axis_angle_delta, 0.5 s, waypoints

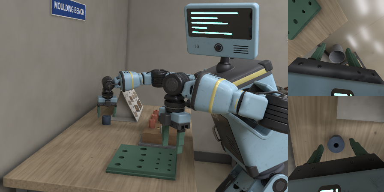R 636 -484 33, 1 -19 -98, -99 -10 1, 84. L 424 403 172, 0 0 -100, -43 90 0, 65. Base. Camera 645 1324 519, -13 -97 -19, -99 12 6

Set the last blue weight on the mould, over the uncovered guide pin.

right position: 0.0 0.0 -2.7
base: 0.0 0.0 0.0
